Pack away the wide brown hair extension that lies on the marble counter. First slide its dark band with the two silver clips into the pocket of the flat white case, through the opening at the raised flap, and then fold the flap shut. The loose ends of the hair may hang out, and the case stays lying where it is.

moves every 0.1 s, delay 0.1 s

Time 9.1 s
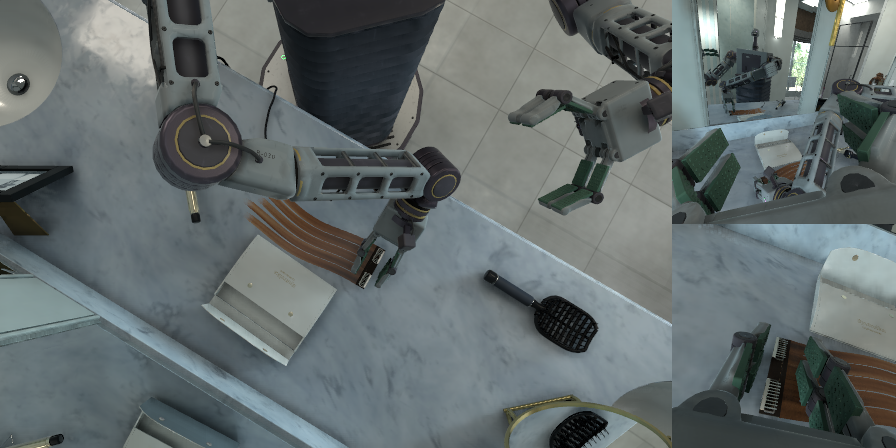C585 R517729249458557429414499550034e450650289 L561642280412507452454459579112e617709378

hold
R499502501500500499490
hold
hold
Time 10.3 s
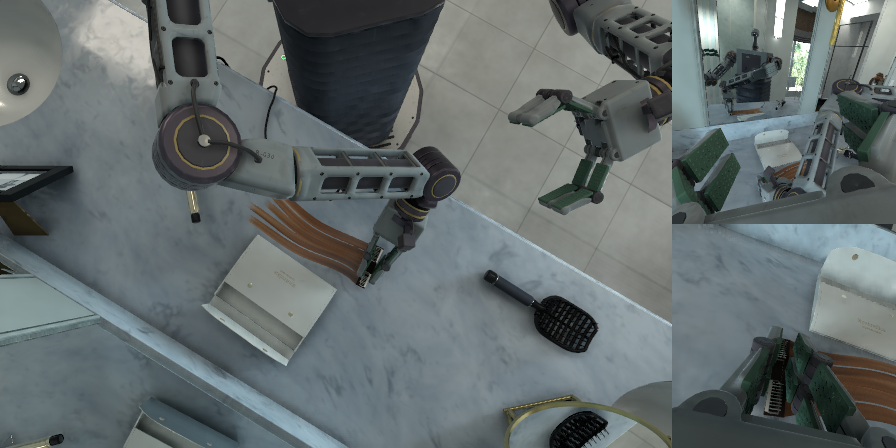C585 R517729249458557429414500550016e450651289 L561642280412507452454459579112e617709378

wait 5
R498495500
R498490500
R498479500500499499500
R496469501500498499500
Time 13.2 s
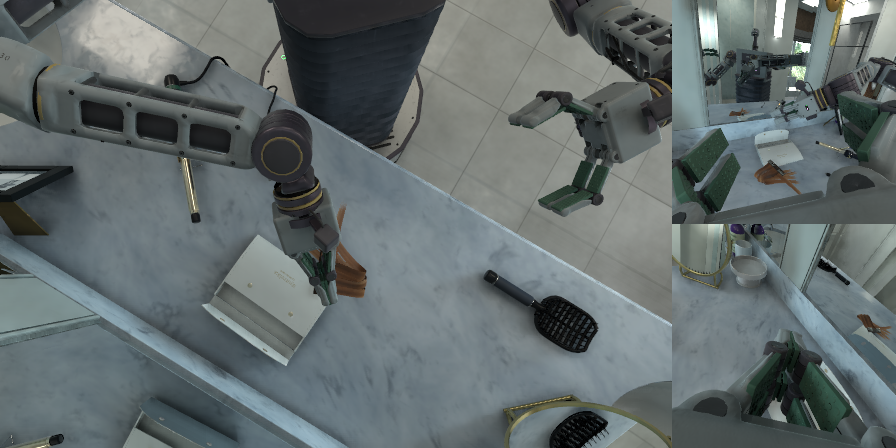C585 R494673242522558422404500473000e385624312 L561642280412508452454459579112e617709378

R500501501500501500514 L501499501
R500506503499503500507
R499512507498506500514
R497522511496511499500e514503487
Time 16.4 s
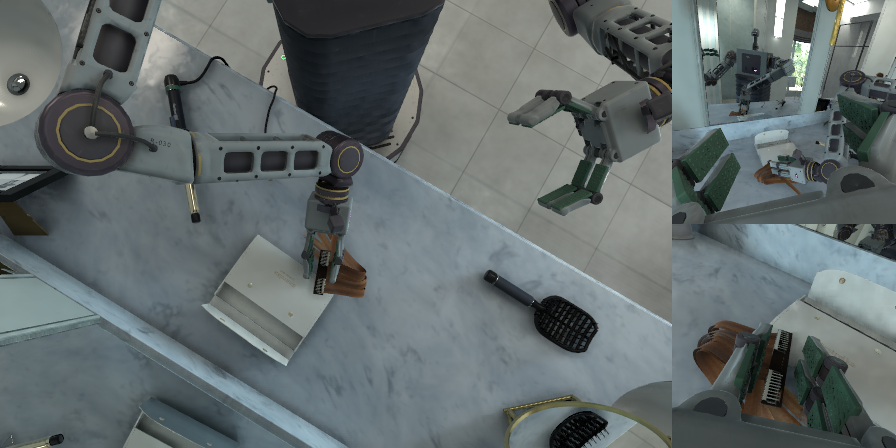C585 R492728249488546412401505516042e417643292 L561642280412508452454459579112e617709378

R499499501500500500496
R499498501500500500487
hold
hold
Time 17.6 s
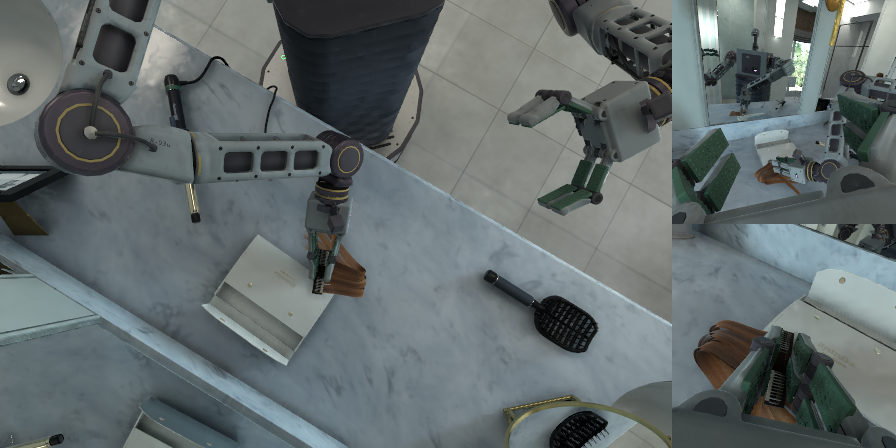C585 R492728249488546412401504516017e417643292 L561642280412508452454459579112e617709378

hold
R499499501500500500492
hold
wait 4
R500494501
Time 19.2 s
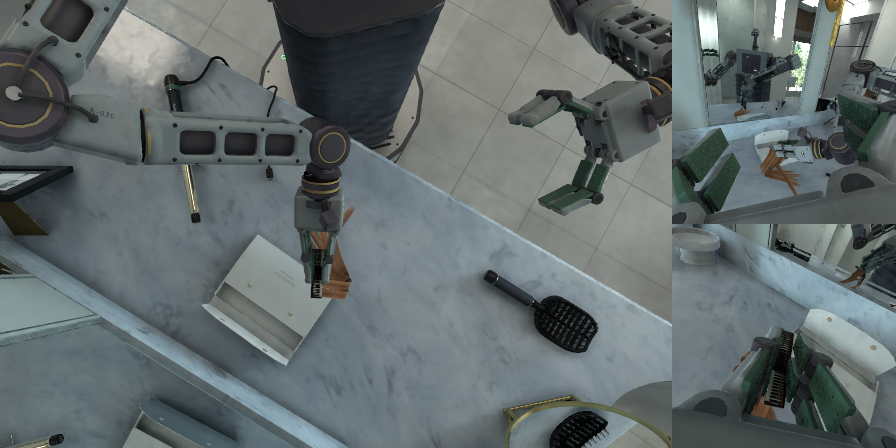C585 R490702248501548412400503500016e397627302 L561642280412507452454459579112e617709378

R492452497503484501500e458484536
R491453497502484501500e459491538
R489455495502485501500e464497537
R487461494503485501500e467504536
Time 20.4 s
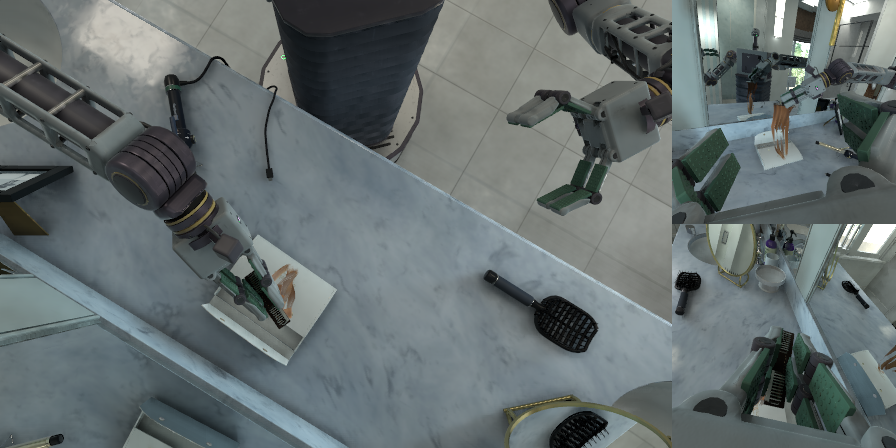C585 R470661236549557435420501440016e363631339 L560642280412508452454459579112e617709378

R480495476499495500500e502505495
R480495476499495500500
R480494475499495500500
R481495477500496501500
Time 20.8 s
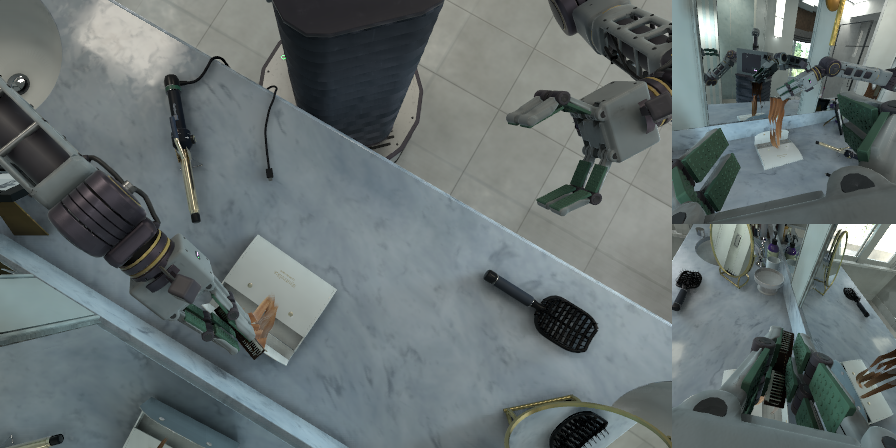C585 R460659223556557439426501433016e364633337 L560642280412508452454459579112e617709378

R489496487500498501500
hold
R501498502499500500500
hold
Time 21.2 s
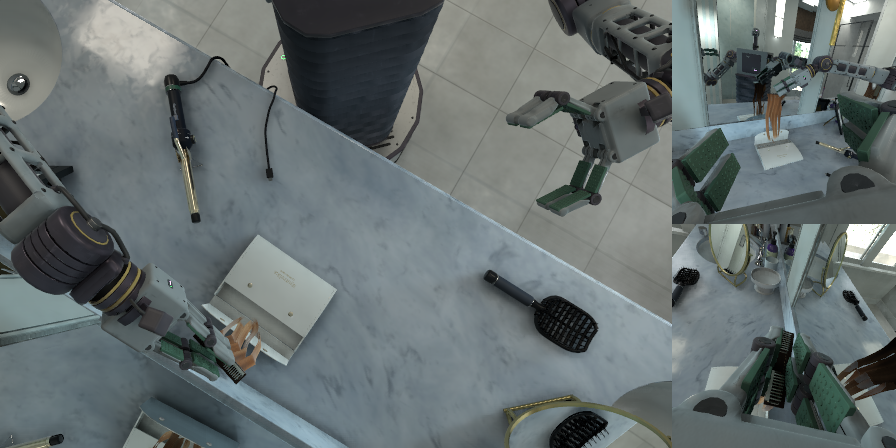C585 R457659219556557440427500431016e365632336 L560642280412508452454459579112e617709378

hold
hold
hold
R501498502
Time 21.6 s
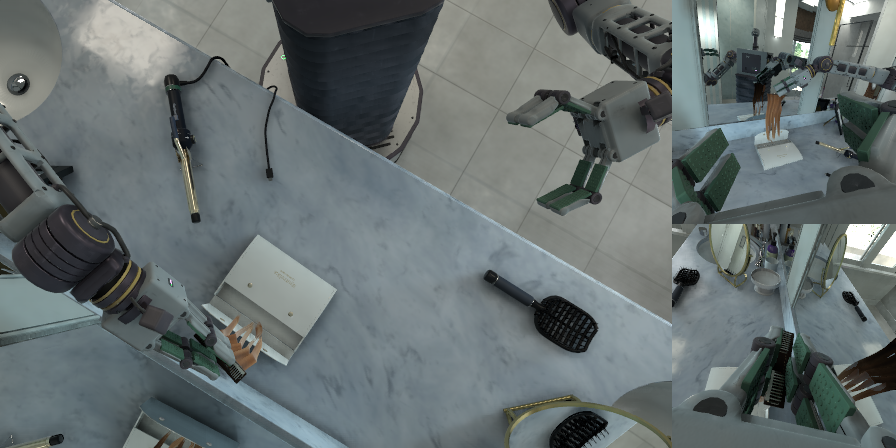C585 R457659219557557440427500431016e365632336 L560642280412508452454459579112e617709378

R502498503
hold
hold
hold
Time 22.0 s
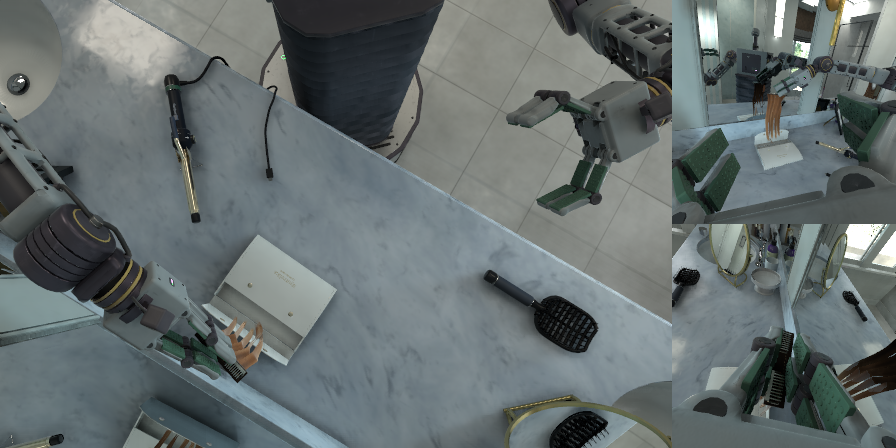C585 R457659220557557440427500431016e365632336 L560642280412508452454459579112e617709378

hold
hold
hold
hold
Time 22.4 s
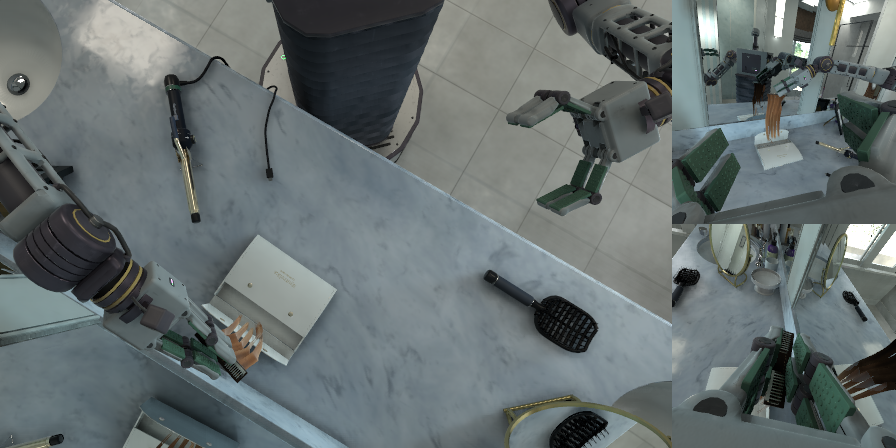C585 R457659220557557440427500431016e365632336 L560642280412508452454459579112e617709378

hold
hold
hold
hold
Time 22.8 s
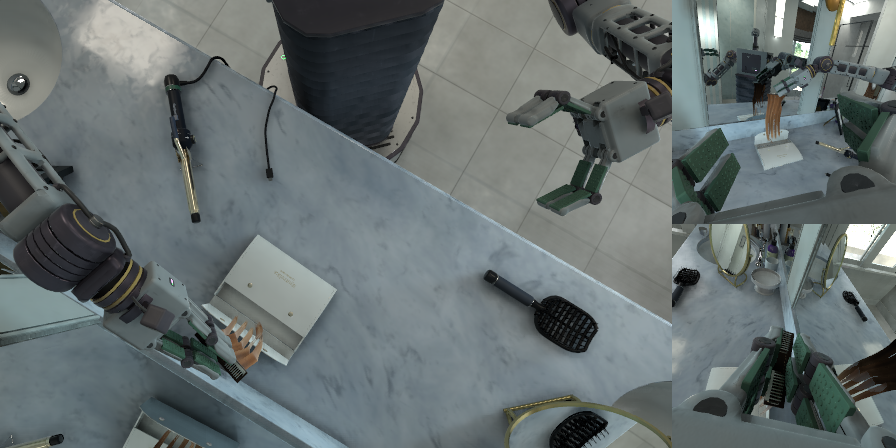C585 R457659220557557440427500431016e365632336 L560642280412508452454459579112e617709378

hold
hold
hold
hold
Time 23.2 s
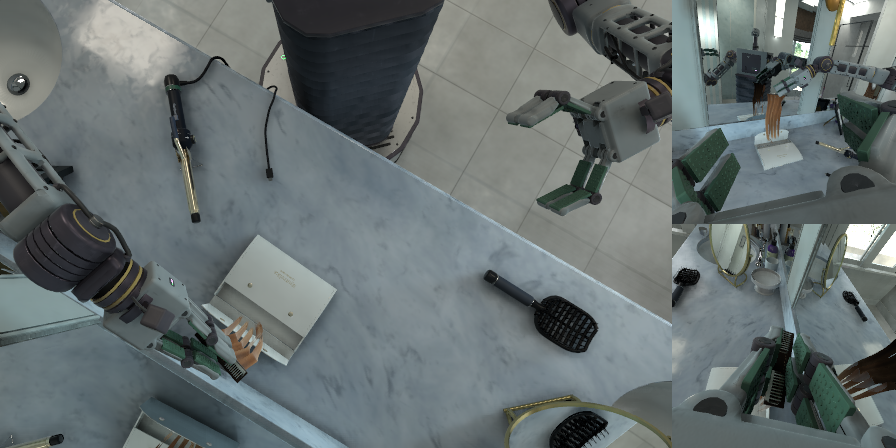C585 R457659220557557440427500431016e365632336 L560642280412508452454459579112e617709378

hold
hold
hold
hold
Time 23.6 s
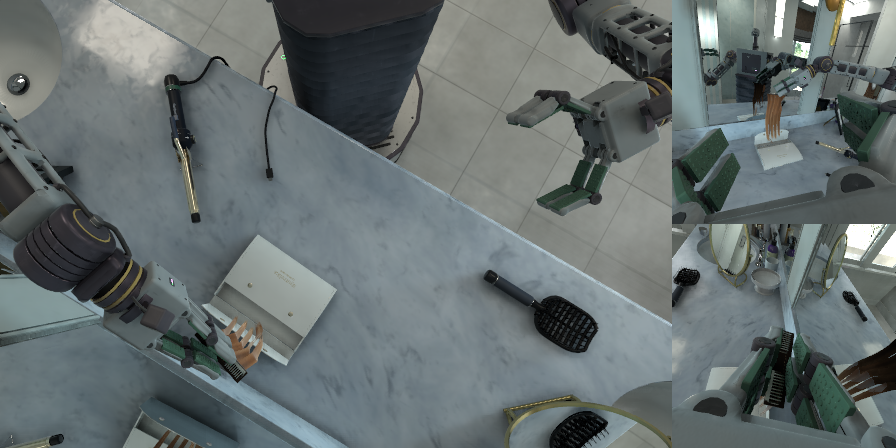C585 R457659220557557440427500431016e365632336 L560642280412508452454459579112e617709378

R500511502500499500500
R499524502
R498530502500499500500
R498529503500498501500
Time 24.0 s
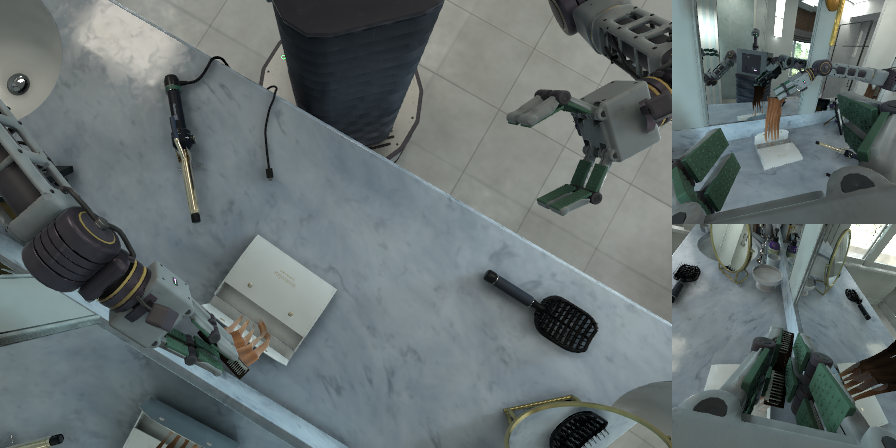C585 R457666220557557441428500431016e364634336 L560642280412508452454459579112e617709378

R498530504
R498531505500499500500
R498532506499498500500
R496533507
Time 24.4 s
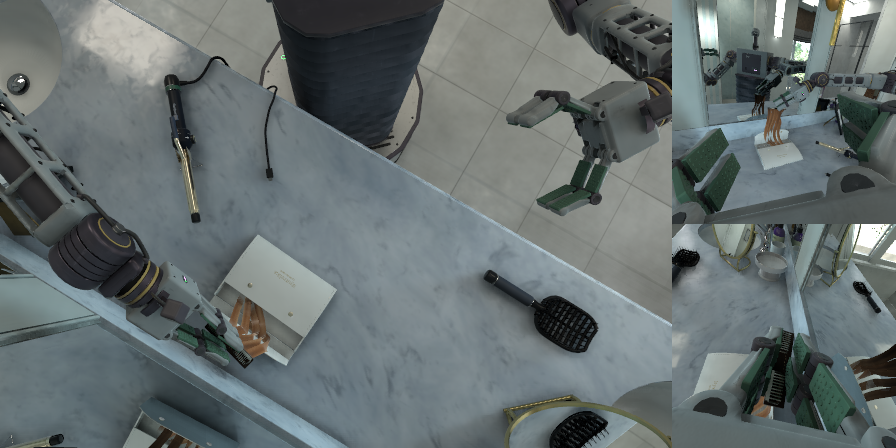C585 R455682221559557443430500428016e364637337 L560642280412508452454459579112e617709378

R495534508499499501500
R495534509499499501500
R495533511499497502500
R495532512498494502500
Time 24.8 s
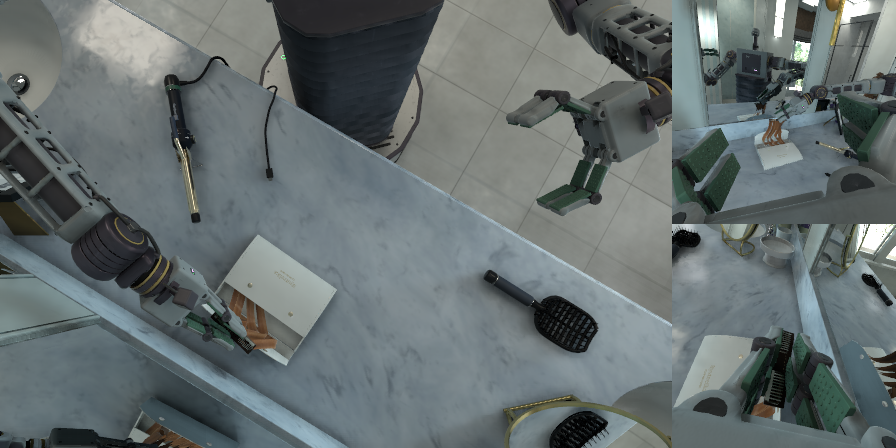C585 R453696224559557443432498427016e363641338 L560642280412508452454459579112e617709378

R496531512498494502500
R497530511499495501500
R499528508499497501500
R501525504500498501500
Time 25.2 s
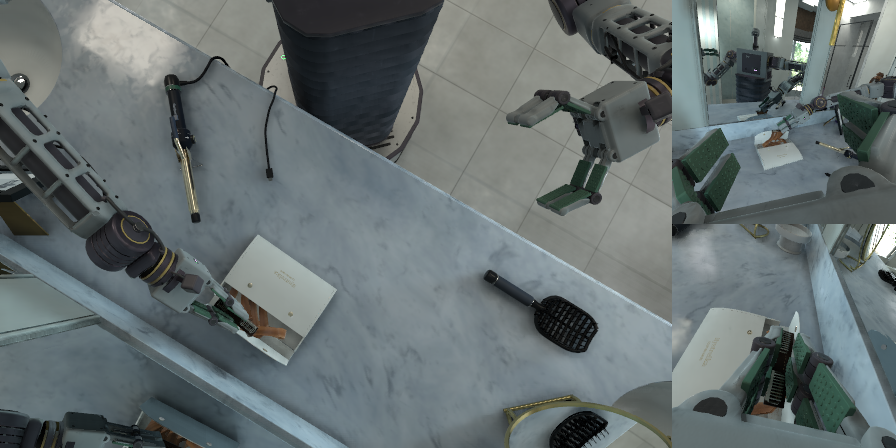C585 R452711228563557447438495422016e363643338 L560642280412508452454459579112e617709378

R502515503
hold
hold
R500497501
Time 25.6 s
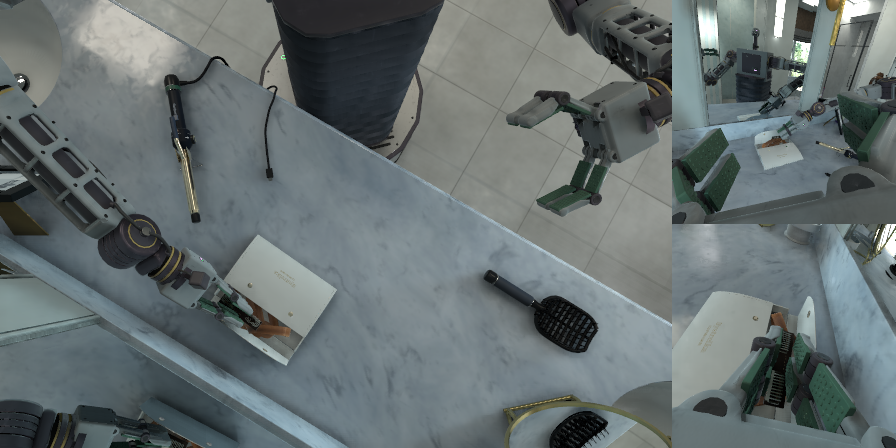C585 R452717229563558448439495421016e364644336 L560642280412508452454459579112e617709378

hold
hold
R500511500499500500500
R500522499
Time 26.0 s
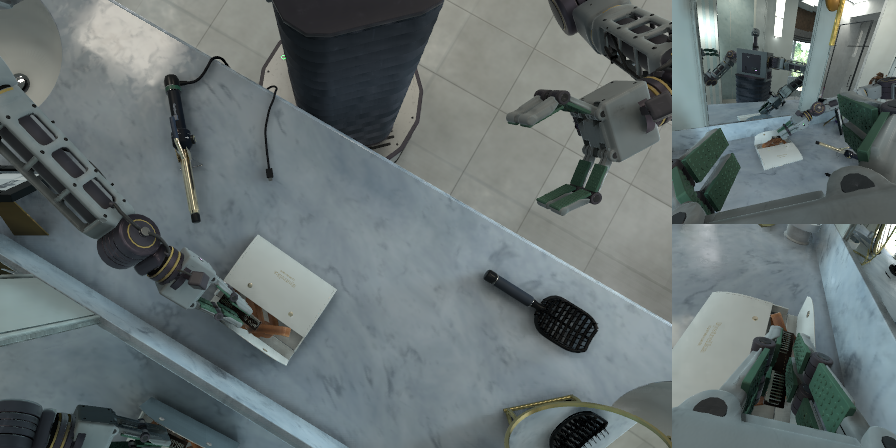C585 R452717228563558448439495421016e364644335 L560642280412508452454459579112e617709378

R501522500499500499500
R501515502499500500515
R500507502499500500508
hold
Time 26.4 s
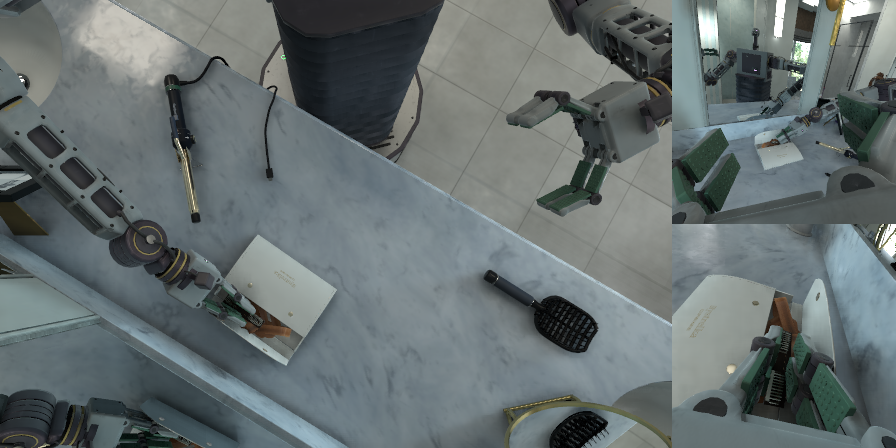C585 R452726228564556447439494421028e365647333 L560642280412508452454459579112e617709378

R500500502
hold
hold
hold
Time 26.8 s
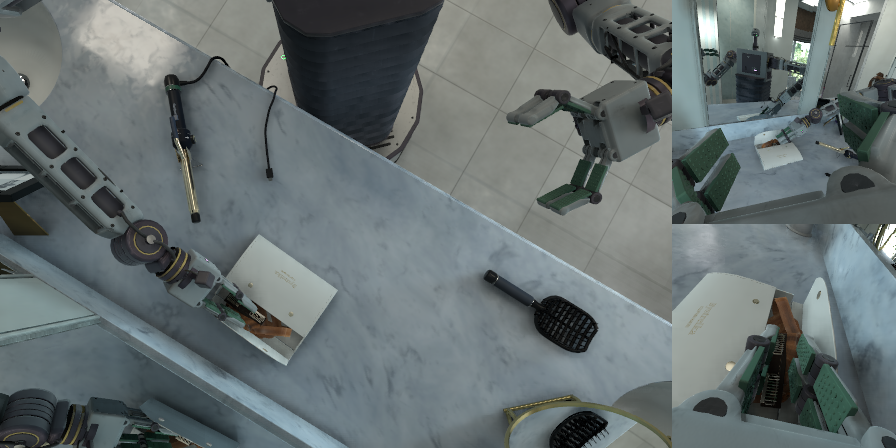C585 R452726228564556447439494421024e365647333 L560642280412508452454459579112e617709378

hold
R501498502
R501493502
R501487502
R500482501
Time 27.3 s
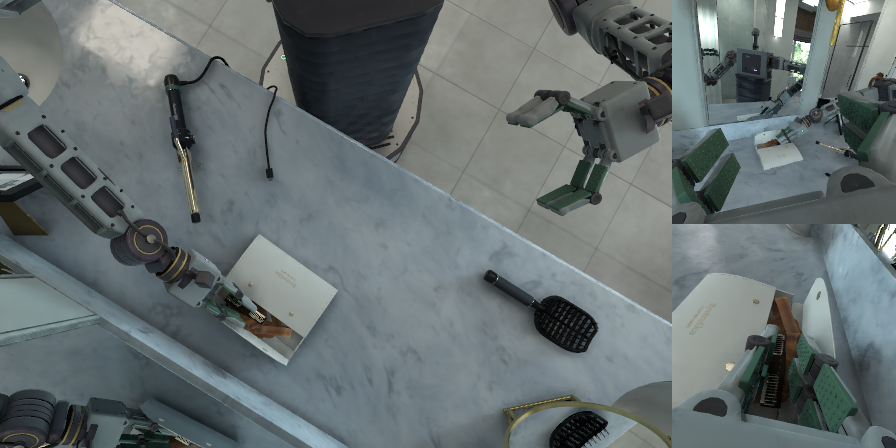C585 R452724228564556447439494421024e365646334 L560642280412508452454459579112e617709378

R500483501
R502486499498500502500
R503490498496500504488
R503494498494500504500
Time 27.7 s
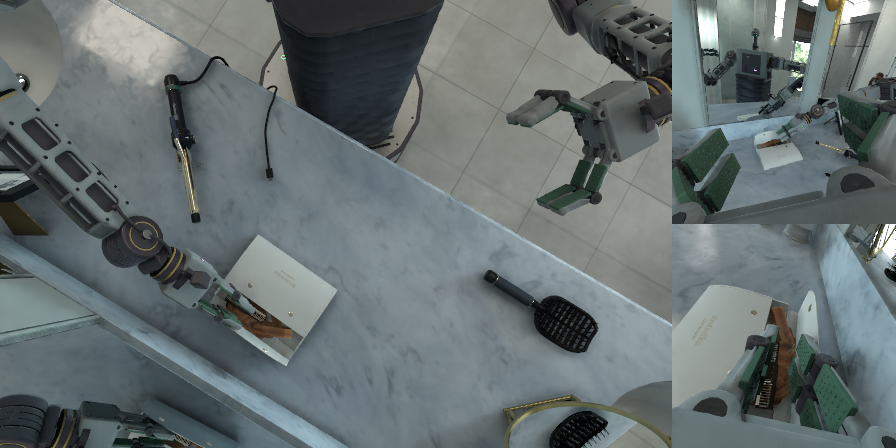C585 R452719228562557446439491421024e364644335 L560642280412508452454459579112e617709378

R502498498492500505477
R501499498493501504500
R501498499495501503500
R501498500497500502500
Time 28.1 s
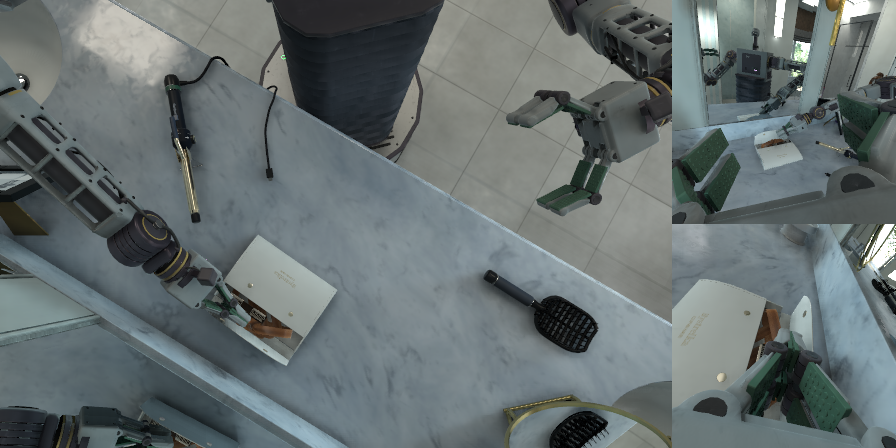C585 R452719226558555440440479423000e365642334 L560642280412508452454459579112e617709378

R501498500497500502500e502499495
R501499500497501502500e502500496
R501498500498501502500
R501498501499500501500
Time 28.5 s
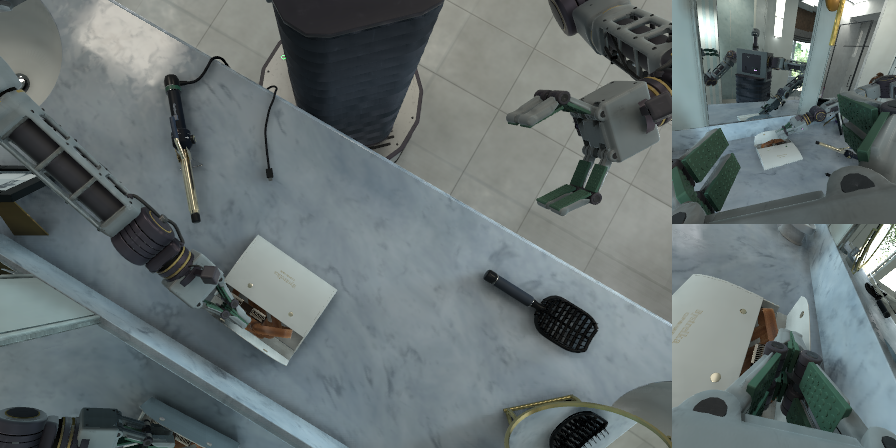C585 R452719225556554437440475424000e365642334 L560642280412508452454459579112e617709378

hold
hold
hold
hold
Re501504498 Le500499498
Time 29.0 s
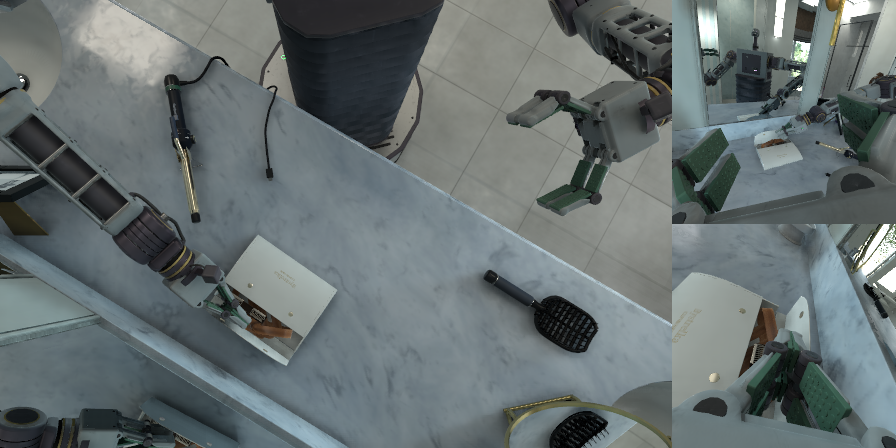C585 R452719225556554437440474424000e365642334 L560642280412508452454459579112e617709378

hold
Re500505499 Le500499498
hold
Re501505499 Le500499498
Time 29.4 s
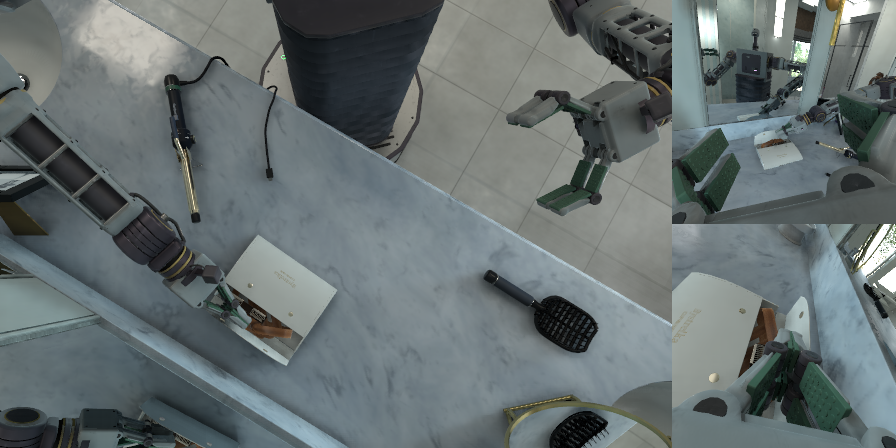C585 R452719225556554437440474424000e365644335 L560642280412508452454459579112e617709378

hold
Re501505499 Le500499498
hold
Re501505499 Le500499498
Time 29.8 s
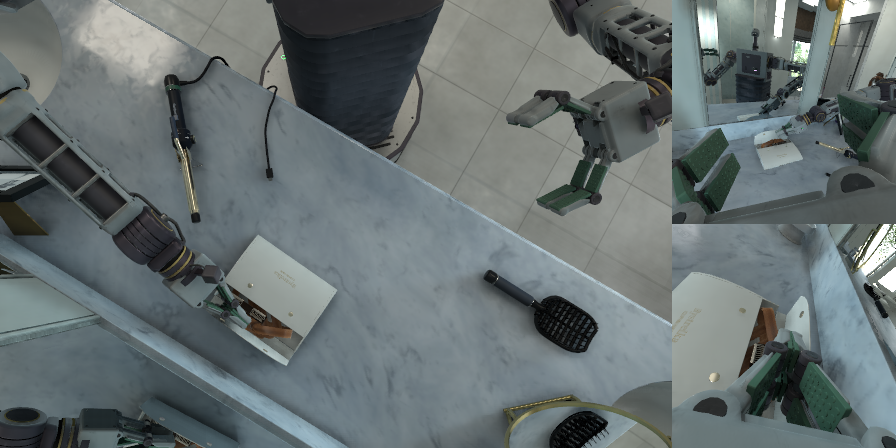C585 R452719225556554437440474424000e364646336 L560642280412508452454459579112e618709378

hold
Re501505499 Le500499498
hold
hold
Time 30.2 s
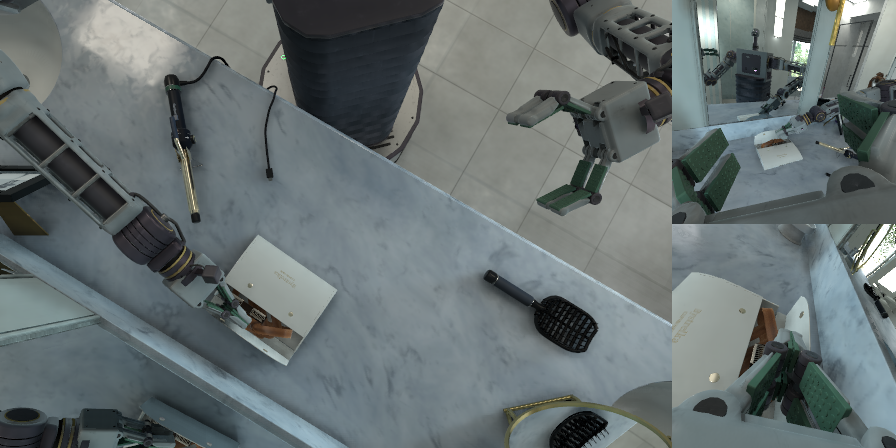C585 R452719225556554437440474424000e364648336 L560642280412508452454459579112e618709378

Re501505500 Le499500498
hold
hold
Re502506500
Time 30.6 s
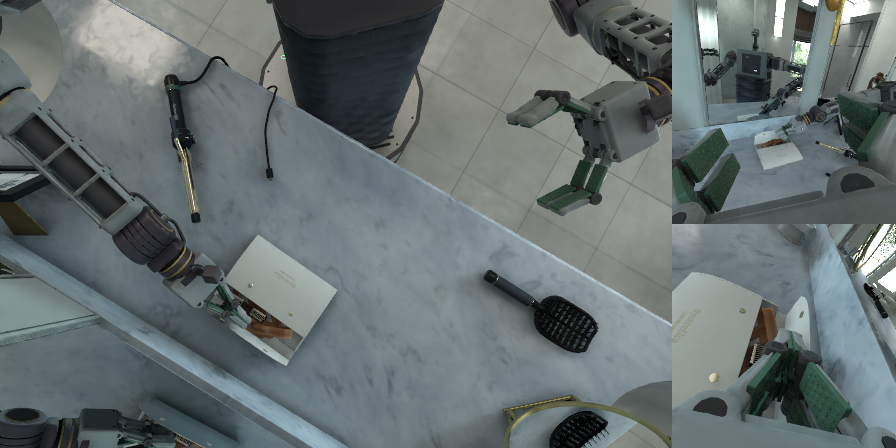C585 R452719225556554437440474424000e364649337 L560642280412508452454459579112e618709378

hold
hold
Re501508500
hold
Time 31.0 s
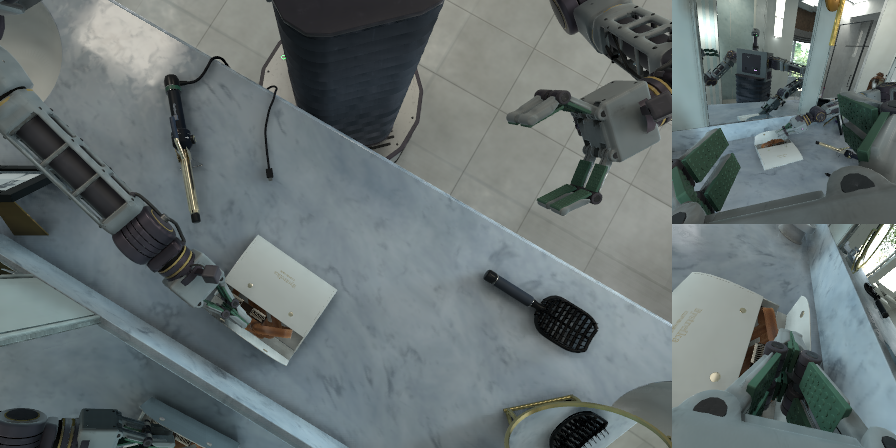C585 R452719225556554437440474424000e364651338 L560642280412508452454459579112e617709378

hold
Re501506500
hold
hold
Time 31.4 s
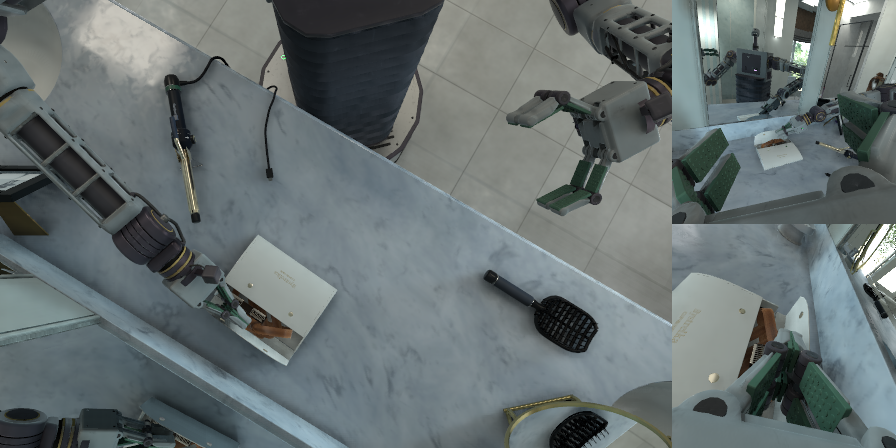C585 R452719225556554437440475424000e363653338 L560642280412508452454459579112e618709378

Re501506500
hold
Re502508499
hold
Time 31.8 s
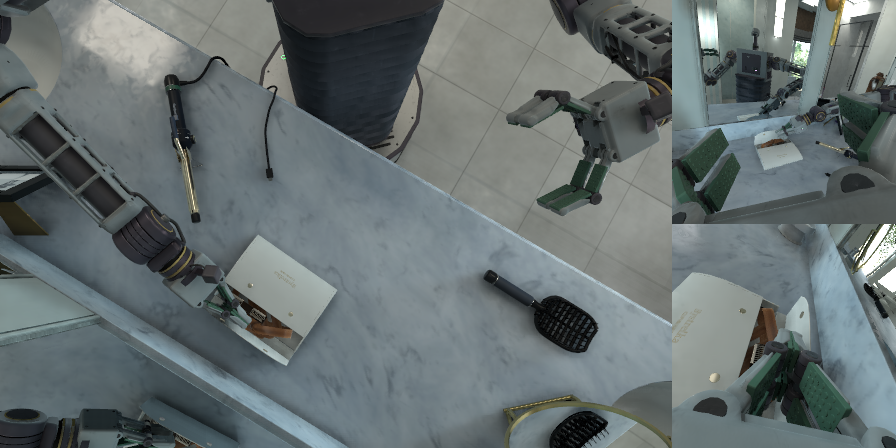C585 R452719225556554437440475424000e363655339 L560642280412508452454459579112e617709378

Re501509501
R502497501
hold
Re502508499
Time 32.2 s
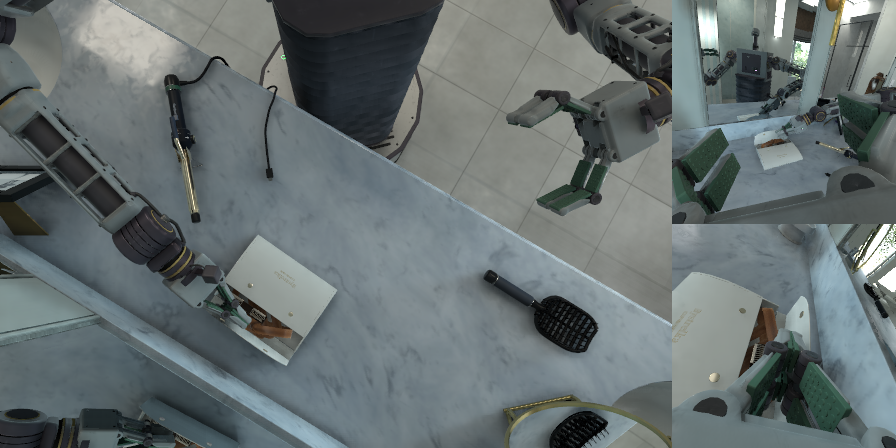C585 R452719225556554437440475424000e363656340 L560642280412508452454459579112e617709378

hold
Re501510502
hold
Re502510501
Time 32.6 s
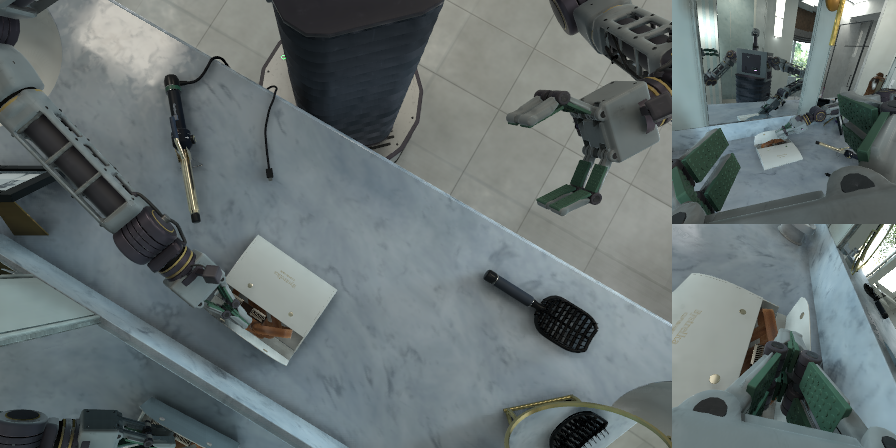C585 R452719225556554437440475424000e363659341 L560642280412508452454459579112e617709378

hold
Re502511501
hold
R502499502e503513501
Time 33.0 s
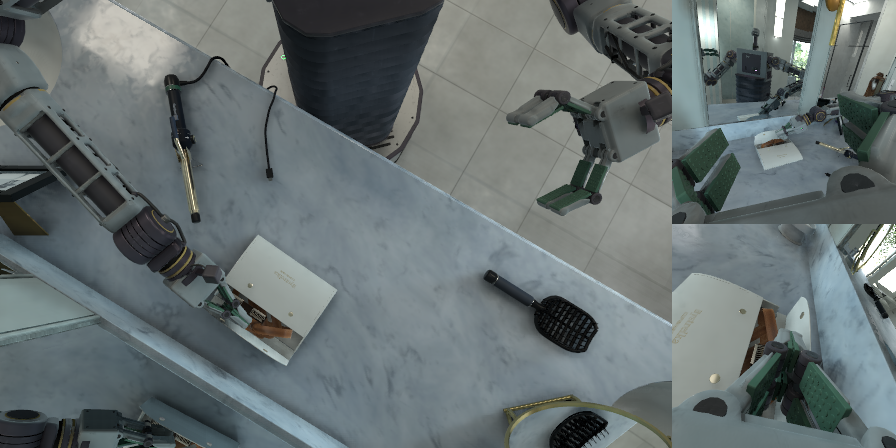C585 R452719225556554437440475424000e364662342 L560642280412508452454459579112e617709378

R502496501499499501500e504515501
R501499502e503515503
Re503515503
R500500501e504515502
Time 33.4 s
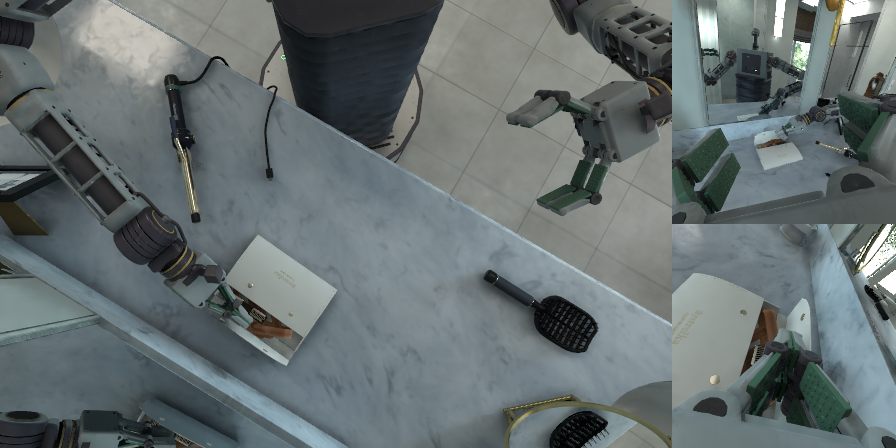C585 R452719225556554437441474424000e364667344 L560642280412508452454459579112e617709378

R500505501500501500500e504513501
R499510501
R500511501
R500509501
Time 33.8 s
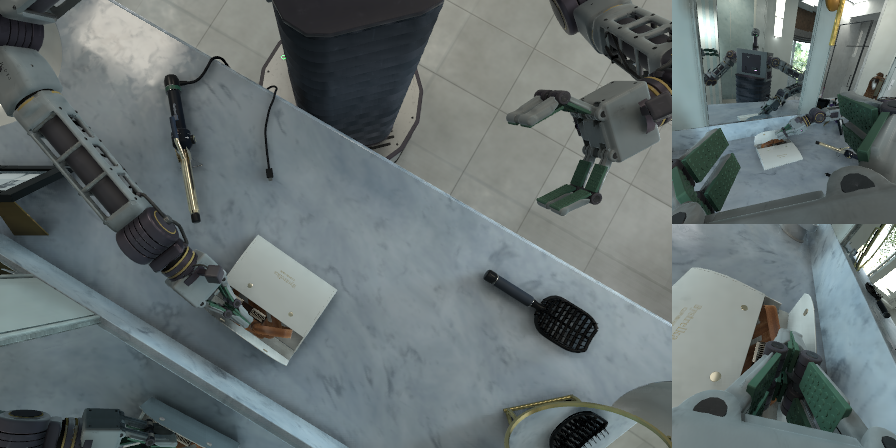C585 R452723225556554437440474424000e365671344 L560642280412508452454459579112e617709378

R500508502
R501507502501500499500
R503504505506498496500e505511499
R505501508512497493500
